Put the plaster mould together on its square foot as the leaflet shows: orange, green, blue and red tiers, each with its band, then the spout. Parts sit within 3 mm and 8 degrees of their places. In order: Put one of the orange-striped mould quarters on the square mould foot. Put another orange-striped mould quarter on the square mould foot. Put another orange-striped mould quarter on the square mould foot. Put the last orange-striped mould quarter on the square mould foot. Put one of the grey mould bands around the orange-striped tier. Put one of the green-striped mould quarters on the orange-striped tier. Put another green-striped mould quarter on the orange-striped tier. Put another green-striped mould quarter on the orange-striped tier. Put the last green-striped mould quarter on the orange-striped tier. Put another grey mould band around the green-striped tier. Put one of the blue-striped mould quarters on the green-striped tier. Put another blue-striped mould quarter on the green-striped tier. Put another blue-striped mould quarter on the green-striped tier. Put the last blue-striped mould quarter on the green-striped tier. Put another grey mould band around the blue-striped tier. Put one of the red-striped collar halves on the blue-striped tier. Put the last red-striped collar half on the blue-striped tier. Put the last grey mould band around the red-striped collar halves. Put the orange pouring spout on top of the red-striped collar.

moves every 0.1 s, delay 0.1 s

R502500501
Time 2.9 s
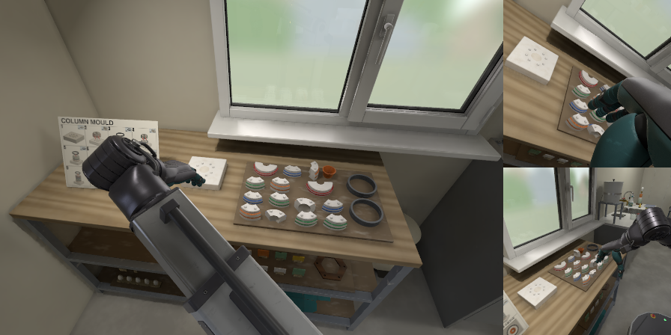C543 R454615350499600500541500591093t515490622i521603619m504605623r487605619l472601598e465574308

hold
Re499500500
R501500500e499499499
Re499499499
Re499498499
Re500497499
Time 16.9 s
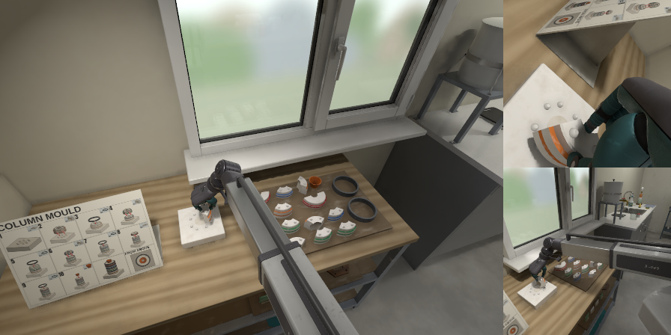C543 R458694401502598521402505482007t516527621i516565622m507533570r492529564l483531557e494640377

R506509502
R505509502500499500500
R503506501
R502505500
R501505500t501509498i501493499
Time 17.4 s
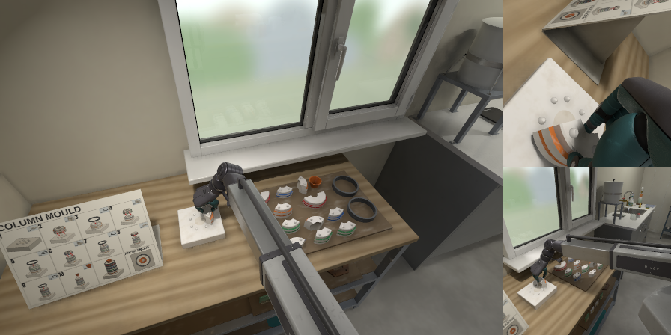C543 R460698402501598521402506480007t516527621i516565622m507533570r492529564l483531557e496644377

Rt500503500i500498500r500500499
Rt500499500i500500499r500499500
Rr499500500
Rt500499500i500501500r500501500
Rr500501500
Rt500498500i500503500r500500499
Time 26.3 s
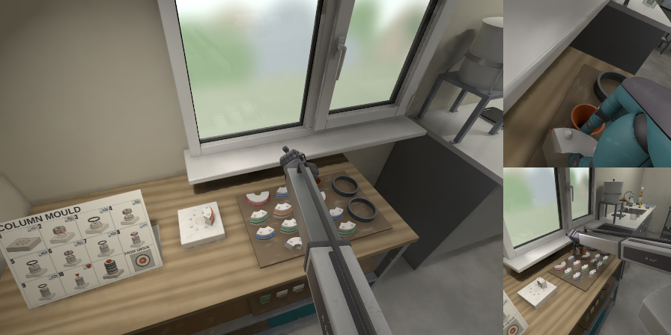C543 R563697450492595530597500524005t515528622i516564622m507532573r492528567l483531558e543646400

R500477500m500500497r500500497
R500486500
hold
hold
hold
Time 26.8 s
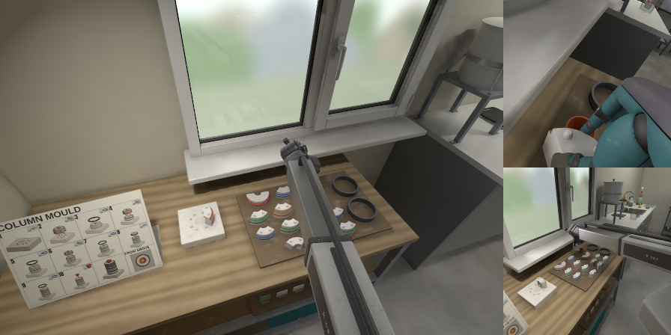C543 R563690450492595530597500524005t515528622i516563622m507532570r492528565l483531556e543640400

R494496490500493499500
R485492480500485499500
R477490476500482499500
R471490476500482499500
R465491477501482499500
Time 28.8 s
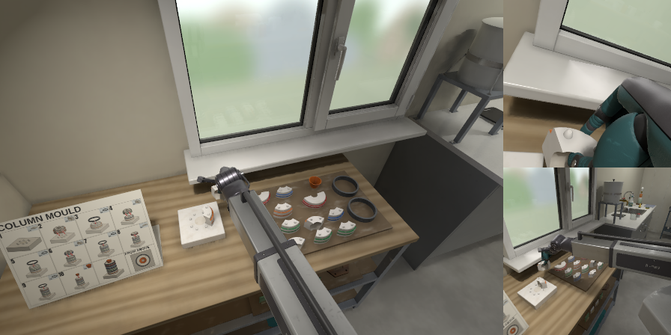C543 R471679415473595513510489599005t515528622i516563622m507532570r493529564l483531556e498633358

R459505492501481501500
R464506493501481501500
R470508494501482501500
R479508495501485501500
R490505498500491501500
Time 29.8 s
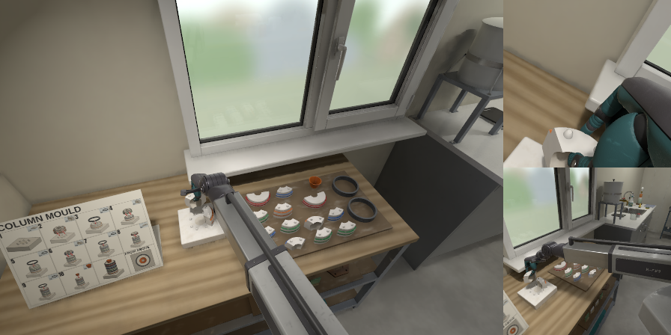C543 R448684410469595505471486595005t515528622i516563622m507532570r493529564l483531556e487638360

R501511500501499500500
R500521500502498500500
R501526500
R503527499
R503520499
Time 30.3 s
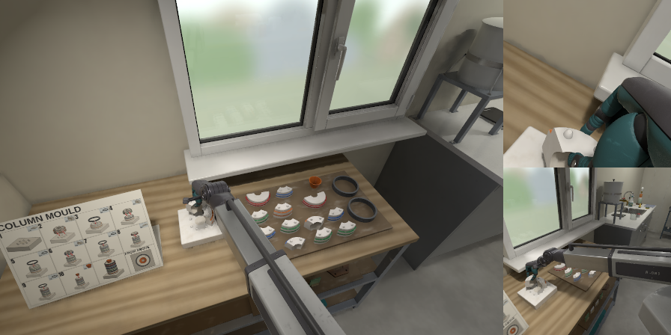C543 R448693410469595506469484594005t515528622i516563622m507532570r493529564l483531556e488646360

R502514500
R502509500
R501507501t501509498i501492499
R501503501t500503499i500497499r500500499
Rt500499500i500501500r500500499
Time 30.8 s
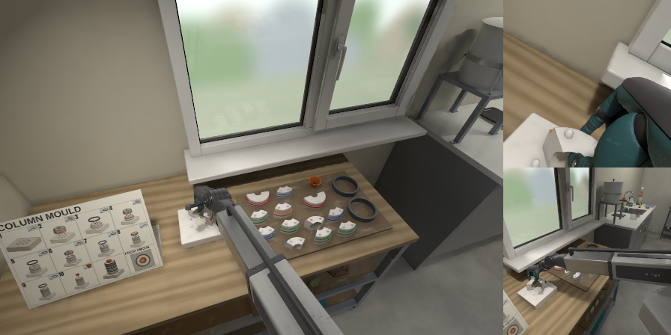C543 R448700410469595506469484594005t515528622i516563622m507532570r493529564l483531556e488653360

Rr499500500
Rt501499500i500501500r499500500
Ri500501500r500500499
Rt500497500i499503500r500500499
Rt500493500i499510500m500500503r500500503l500500503
Rt500491500i500512500m500501507r499501507l500500508
Rm500500509r499501505l500500506
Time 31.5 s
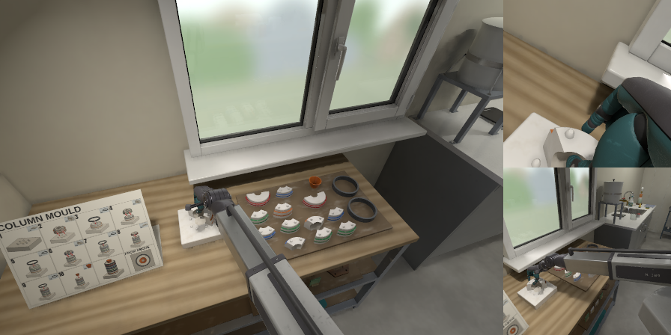C543 R448700409469595506469484594017t515521622i515573623m507532573r492529568l483530559e488653360

Rm499503510r499503506l499501509
Rt500499500m499503509r500502505
Rm499503507r500501503
Rm500501503r500500502
Rm500501502r500500502l501501502
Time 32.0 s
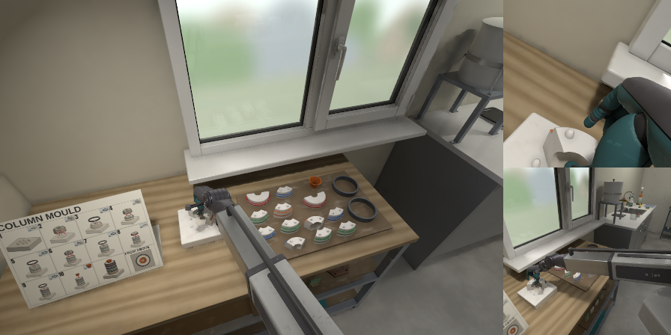C543 R448700410469595506469484594025t515517622i515578623m506536587r492531577l482532569e488653360

Rl501501502
Rr500500502l500501502
hold
hold
hold
R502499501
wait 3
R501486500
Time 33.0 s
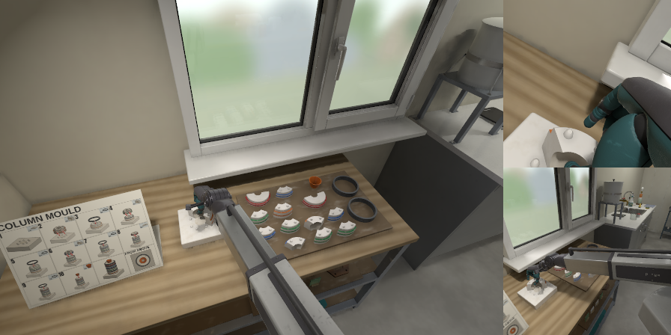C543 R448700410469595506469484594025t515517622i515578623m506536587r492531578l482532570e488653360

R504473500500500499500t500501500i500498500
R518473501500501497500
R534479502499503495500t500508499i500490500m500500498r500500498l501500499
R546487502498504494500t499500500i500499500m500501500r499500500l501500501
R552492502498503495500t500502500i500499500
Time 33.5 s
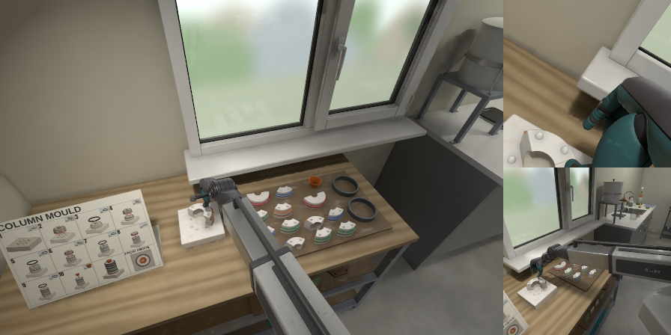C543 R458689410474596506471487595018t515521621i515572623m506536586r492531578l482532570e493643359

R555497502499503495500t500499501i500504500m500500501l500500501
R555499502499503495500
R554501502498502495500r500500499
R555503502498502495500
R556505502499502495500
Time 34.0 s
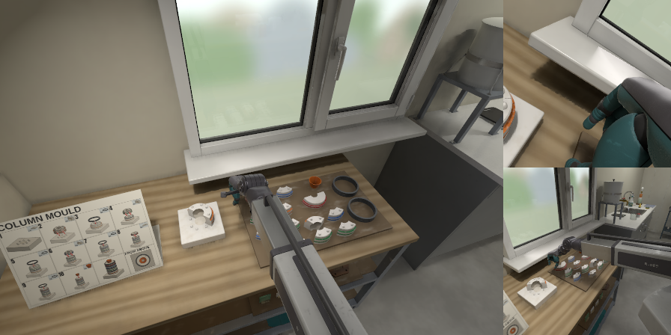C543 R489688411483598504475491596020t515520622i516575623m506536587r491531579l481532570e513639359

R554506502499503495500
R554507502498503495500
R554509502498502495500
R553513502498502494500
R550515502498503494500
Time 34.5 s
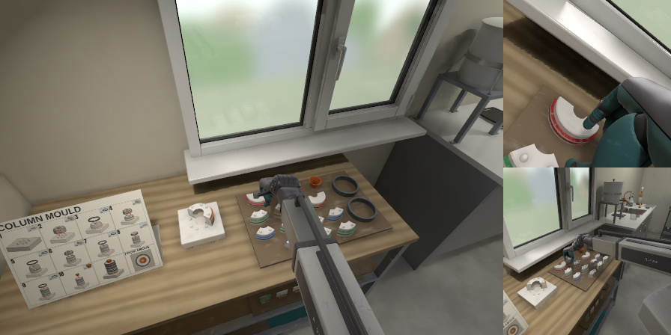C543 R519692412492600502478496598020t515520622i516575623m506536587r491531578l481532570e534640359

R541515502498503494500
R530514502499502495500
R516509501499501497500
R505503500
R501500500
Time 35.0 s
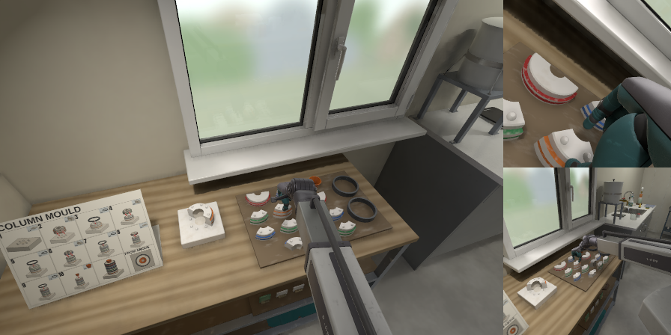C543 R535699412500600500482500598020t515520622i516575623m506536587r491531578l481532570e546645361

hold
R501501500
R503508502500501500500
R504515503
R503516503
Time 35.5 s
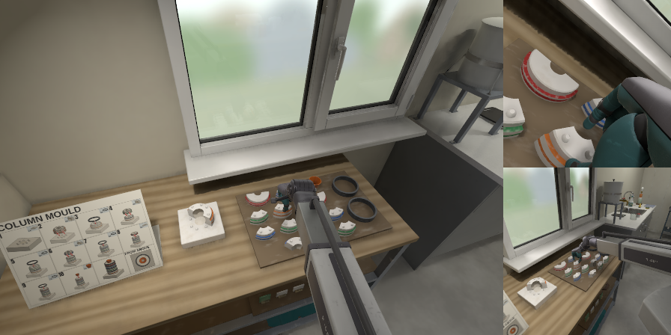C543 R536702413500600500483500598020t515520622i516575623m506536587r491531578l481532570e546646361

R502513501
hold
R501501500
R501500500
Rt500504500i499498500
Rt500506500i499497500
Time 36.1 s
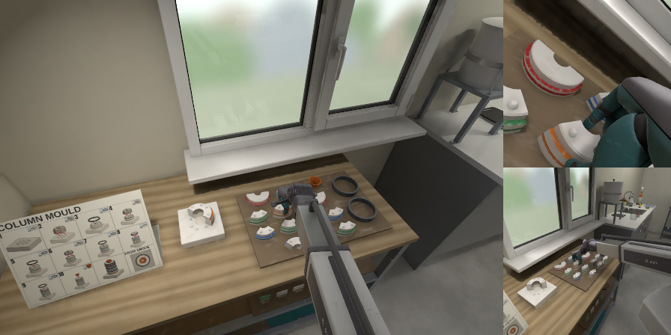C543 R536706413500600500483500598020t515520622i516575623m506536587r491531578l481532570e546651362

Ri500496500
Rt500505500i500496500
Rt500505500i500496500
Rt500502500i500496500
Rt500499500i500496500
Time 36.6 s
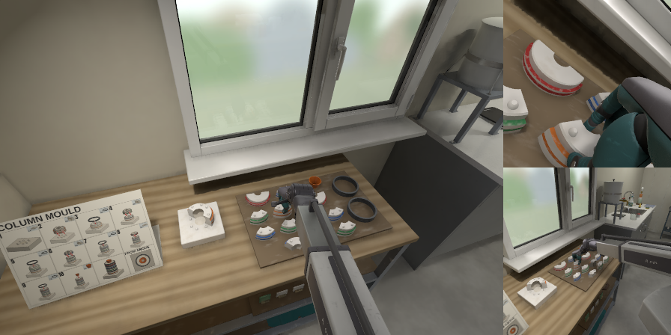C543 R536706413500600500483500598011t515527623i515570623m506536587r491531578l481532570e546651362

Rt500504499
Rt501510497i501493499m500499497r501499497l501500498
Rt501515495i502489498m500498496r501499496l502499496
Rm500498496r500499496
Ri501488498m500498496r500499496l502500496
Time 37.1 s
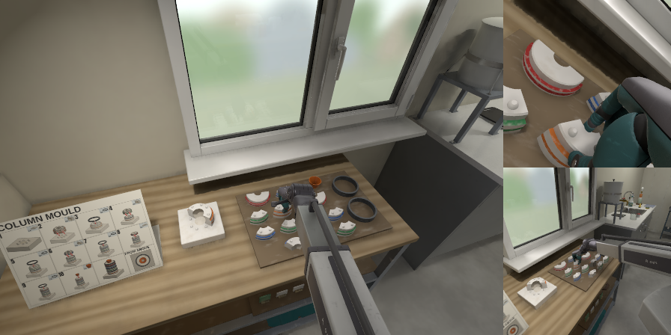C543 R536706413500600500483500598007t515529622i515568623m506535584r492531576l482531567e546651362

R501498500i501488498m500498496r500499496l502500496
R501496500m500499496r500499496l501499496
R501491500m500499496r500499496l501499496
R501484500m500499496r500499496l500499496
R501477500t502513496m500499496r500499496
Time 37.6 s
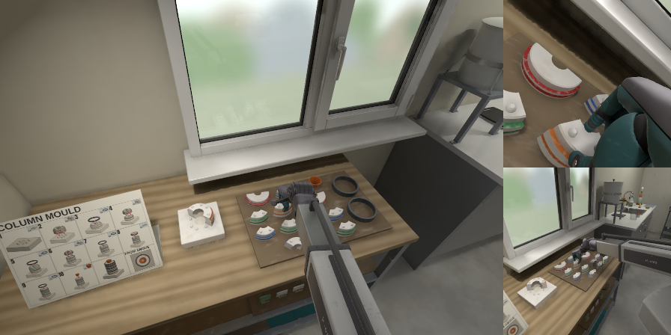C543 R536703413500600500483500598006t515529622i515567623m507533578r492529571l484530561e546649361

R501471500m500499496r500499496l500500498
R501472500m500499496r500500496l500501498
R501478500
R501486500m500500497r500500497
R501493501
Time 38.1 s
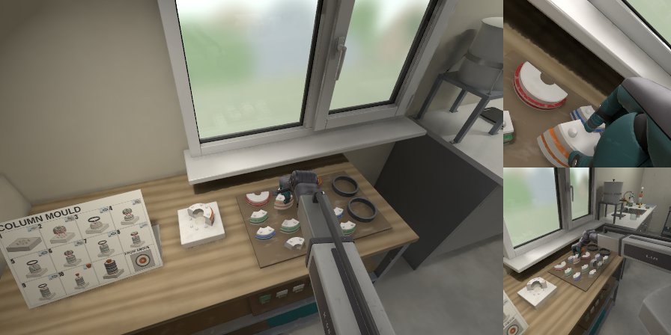C543 R536690413500600500483500598006t515529622i515567623m507531573r492528566l483531557e546638361

Rm500501498r500500497
hold
hold
hold
R488492496
R473484492
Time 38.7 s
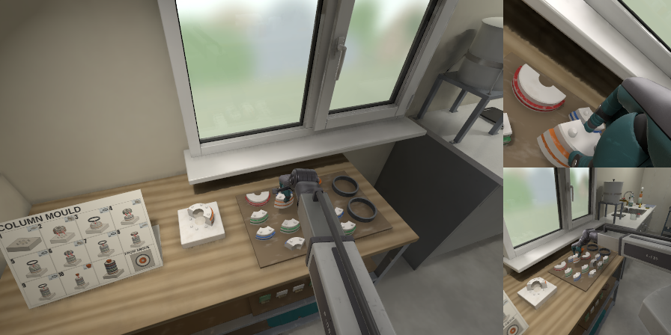C543 R534688412500600500483500598006t515529622i515567623m507533570r492528564l483531557e544635360

R461483489500499499500
R454485487
R450487486500499500500
R450490486499499501500
R450492486499499501500
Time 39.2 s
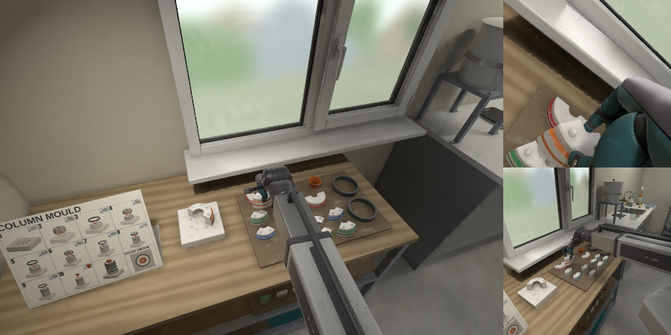C543 R510681406501600500481500598006t515529622i515567623m507533570r492528564l483531557e527630355

R450494486500499500500
R448496486500499500500
R448498486
R449499486499498501500
R450501486
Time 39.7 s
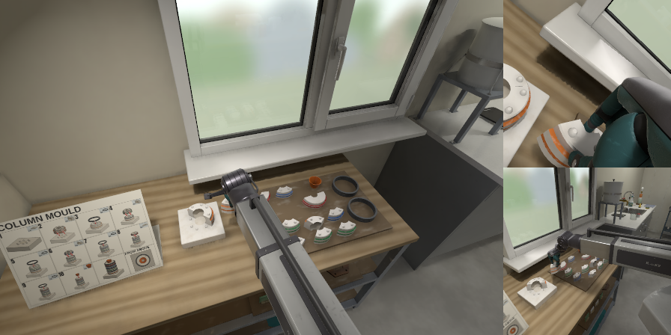C543 R478679397501600499479501598006t515529622i515567623m507533570r492528564l483531557e499627348

R449503486
R451505486500499500500
R460508489
R471508492499499500500
R486504497
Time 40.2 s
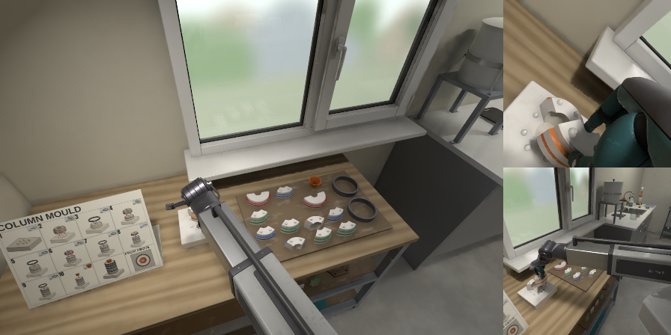C543 R454683390502600498478502597006t515529622i515567623m507533570r492528564l483531557e478630344

R497501500500499501500
hold
R502499500
R502501500
R502510501500500501500
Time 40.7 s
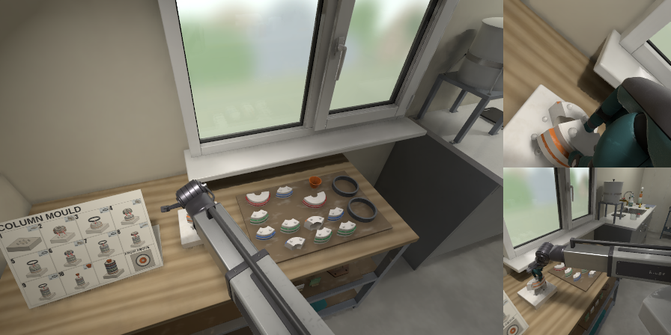C543 R453683390501600498477502597006t515529622i515567623m507533570r492528564l483531557e477631344

R502521502500499502500
R502526502
R502526502
R502520502
R502513501
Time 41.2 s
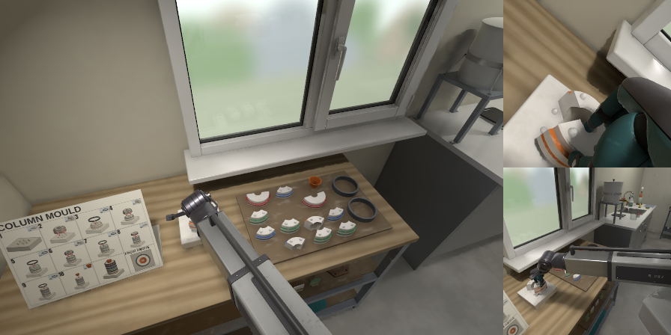C543 R453695390500600498476502597006t515529622i515567623m507533570r492528564l483531557e478640344

R501509500
R501507500t502510498i501491499
Rt500503499i500497499r500500499
Rt500499500i500501500r500500501
Rr499500500
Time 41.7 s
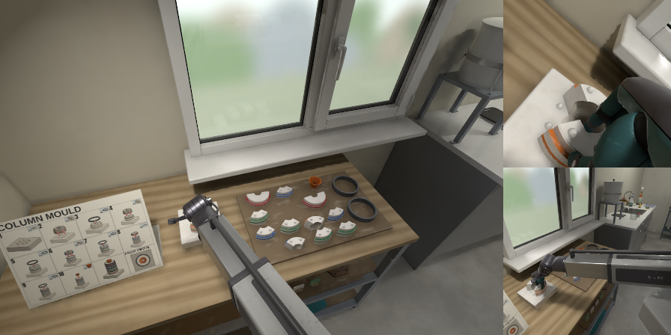C543 R453699390500600498476501597009t515527622i515568623m507533570r492528565l483531557e478644344

Ri500501500r500500499
Rt500499500i500501500r500500499
Rt500497500i500503500
Rt500493500i500507500m500500504r500500503l500500503
Ri500507500m500500507l500500505
Ri500504500m500502511r499502509l500501510
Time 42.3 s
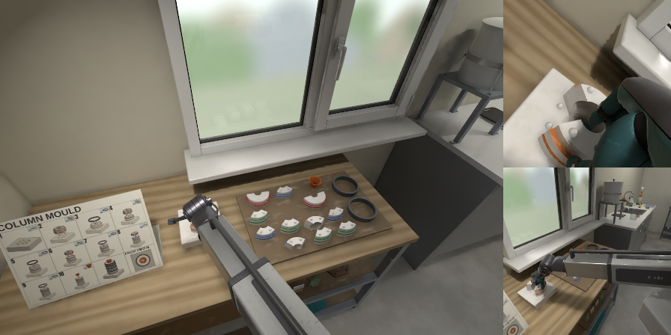C543 R453699390500600498476502597016t515522622i515574623m507533572r492528566l483531558e478644344

Rm500502507l500501506
Rm500501504r499501504
Rm500501503r500501503l500501502
Rr500501503l500501502
Rm500501503r500501503l500501503
Rm499501503l500500504
Rm499501503
Rm500501503
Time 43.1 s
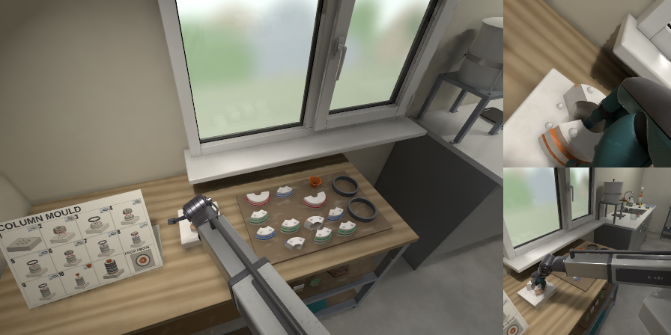C543 R453699390500600498476502597021t515520622i515576623m506536586r491531578l482532570e478644344

hold
Rm500501501
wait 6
R502486501
R506475501
R524478502500501500500
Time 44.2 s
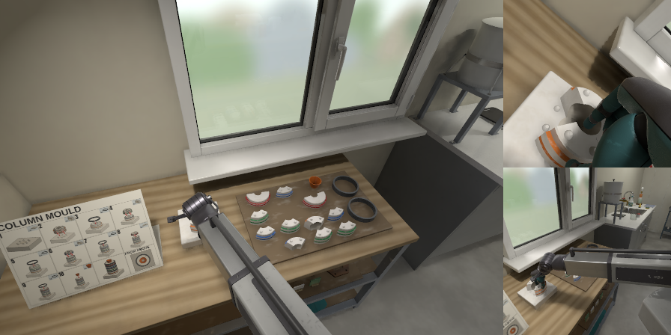C543 R454695390500600498476502597022t515520622i515576623m506536587r491531578l482532570e479642344

R542486503500502500500
R552491503
R555495504500501500500
R554498504500502500500
R554499504
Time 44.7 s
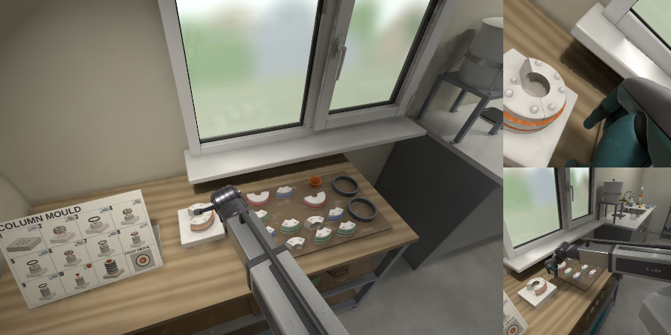C543 R478689392499600499478501598022t515519622i515576623m506536587r491531578l482532570e497636344

R555500504500501499500
R555501503500501499500
R554502503
R554503504500501500500
R555504504500502500500
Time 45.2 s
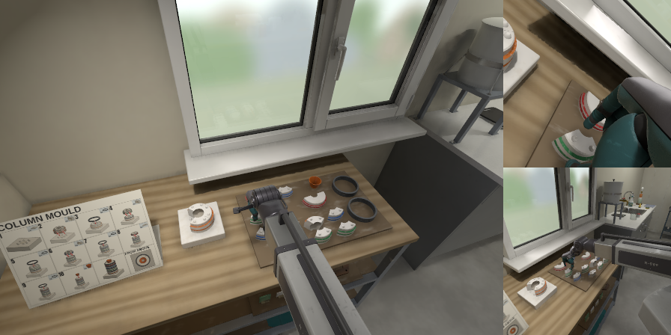C543 R508690394500600499480501598022t515519622i515576623m506536587r491531578l482532570e521636343

R554504504
R554505503500501499500
R554506503500502499500
R554506503
R553507504
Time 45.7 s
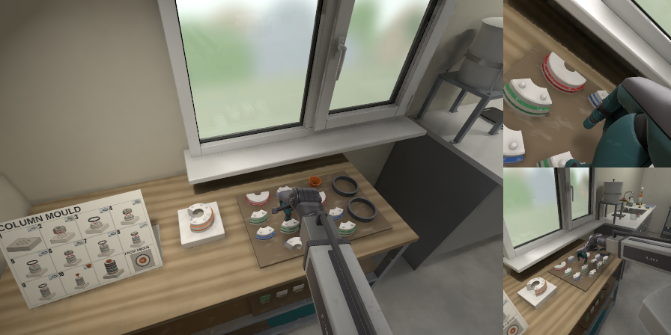C543 R537693395500600499483501599022t515519622i515576623m506536587r491531578l482532570e545639344

R553509504500502500500
R552510503
R542510503501502499500
R531509502
R517505501
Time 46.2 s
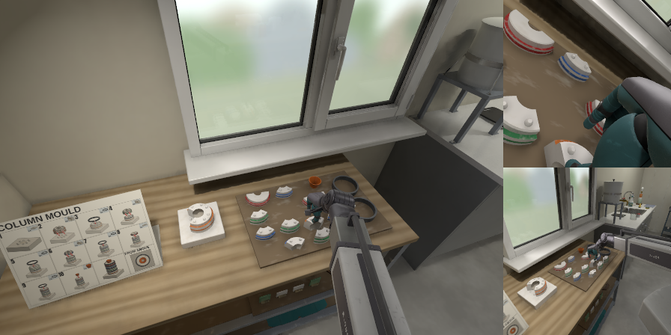C543 R563698397500600500486500599022t515519622i515576623m506536587r491531578l482532570e567643345

hold
hold
hold
hold
R504508502500501500500
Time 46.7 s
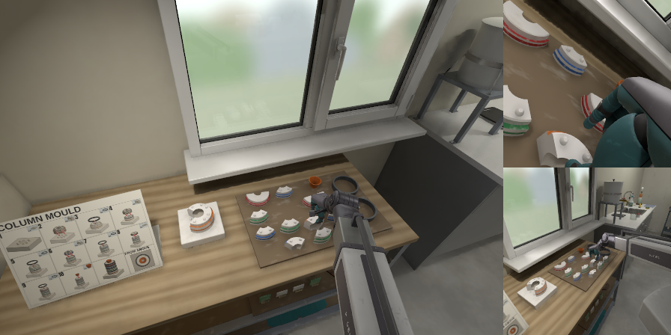C543 R566699397500600500486500599022t515519622i515576623m506536587r491531578l482532570e570644346

R505517503499502500500
R504518502
R502513501
R501507500
hold
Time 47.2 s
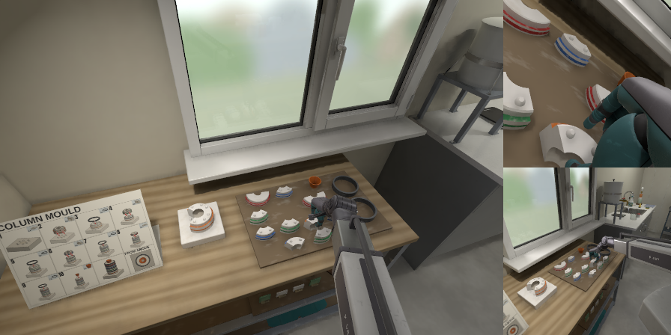C543 R567706398500600499488501599022t515519622i515576623m506536587r491531578l482532570e571649347

hold
Rt500502500i500494500
Rt500505500i500491500
Ri500490500
Rt500505500i500492499
Rt500504500i500498500
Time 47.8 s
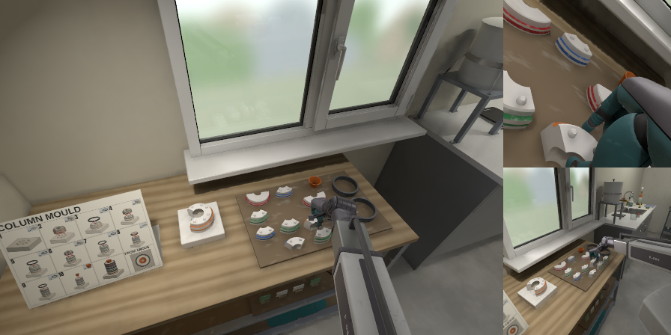C543 R567706398500600499488501599014t515523622i515569623m506536587r491531578l482532570e570650347

Rt500500499
Rt501504498i501495499m500499499r500500499
Rt501509497i502489498m500498496r500499496l501500497
Rt501506499i501493499l501499496
Rt500506499m500498496r500499496
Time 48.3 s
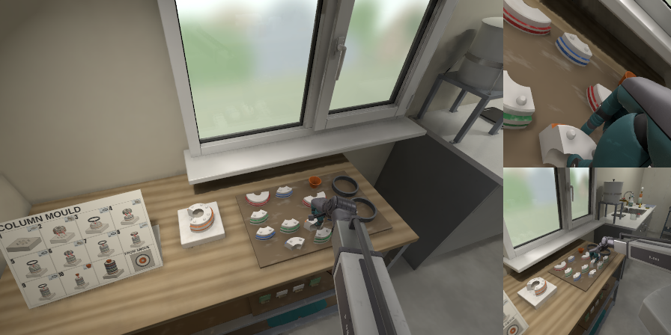C543 R567706398500600499488501599010t515525621i516565622m506536586r491531577l482532569e570650347

R501499500m500498496r500499496l501499496
R501498500t500507499i501493499m500498496r500499496l501499496
R501495501t501508499m501499496r500499496
R501489501t501509498i501493498m501499496r500499496l501500497
R501483500m500499496r500499496
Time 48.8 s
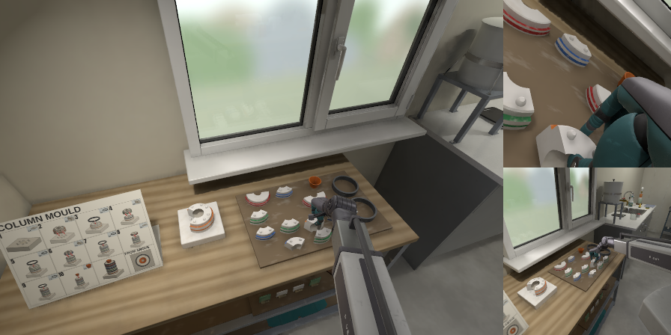C543 R567704398500600499488501599007t515526622i516563622m507533579r492529571l483530562e570648347

R501477500i501492498m500499496r500499496l501500498
R501474500t501509498i501490498m500500496r500500496l500500498
R501478500t501510497i501489498r500500496
R501485500t501512497i502488498m500500497l500501498
R502492500i502487497m500500497r500500497
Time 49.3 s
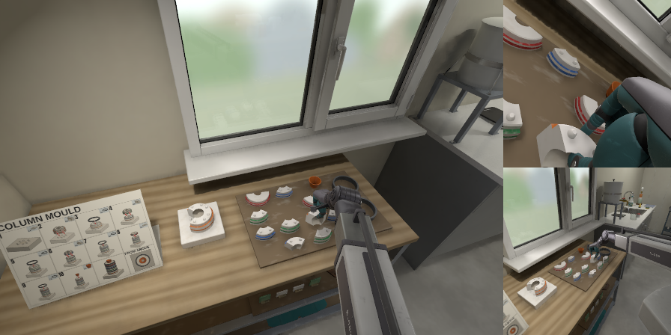C543 R567693398500600500488501599006t515527622i516564622m507532573r492528566l483530558e570638346

Ri502488497r500500497
hold
hold
hold
hold
R490495500501493501500
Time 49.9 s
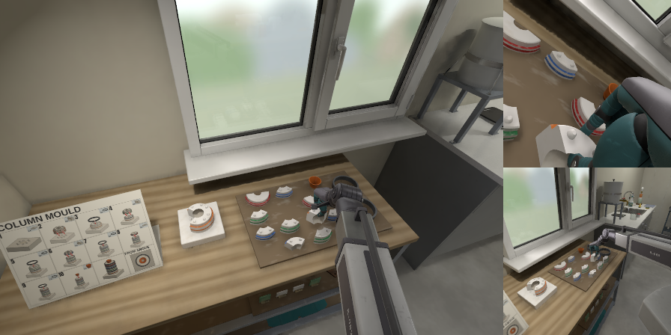C543 R567692398500600499488501599006t515527622i516563622m507532571r492528564l483531557e570638346

R479492500502485501500
R472491500501482500500
R468491500501482500500
R462491500501482501500
R458491499501481501500
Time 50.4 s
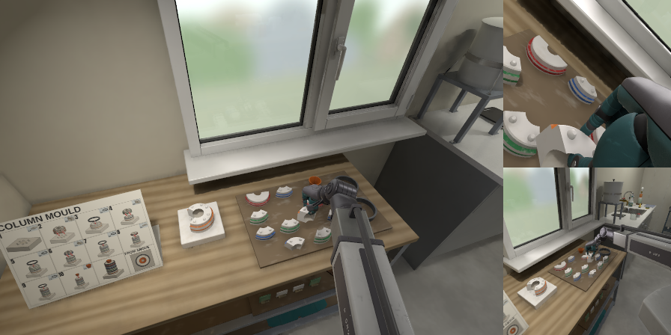C543 R555688398500600502464499593005t515527622i516563622m507532571r492528564l483531557e566636348

R455491499502481501500
R451491500501481501500
R449491500501482502500
R448492500501482502500
R447492499501482502500
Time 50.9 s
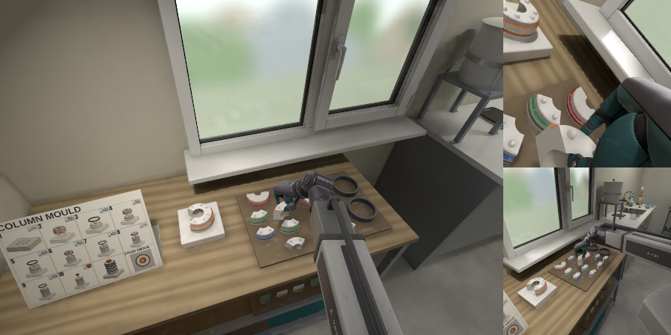C543 R528683398499600504434496575005t515527622i516563622m507532571r492528564l483531557e551632352

R448493500501483502500t502513496i501489497m500500499
R448494500501483502500
R447495499501483502500
R448495500501483502500
R448495500500483502500
